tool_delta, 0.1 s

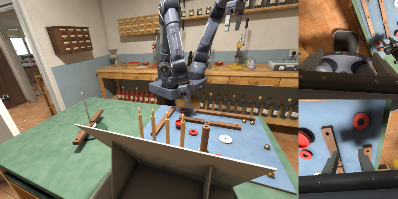R 202 363 709, 23 97 -11, 43 0 90, 43. L 455 -10 839, 0 100 0, -79 0 -61, 110. Base. Camera 459, -3 42 91, 100 7 0

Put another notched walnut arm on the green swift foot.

R453523517499499497500 L500500500500500500500 B500500500
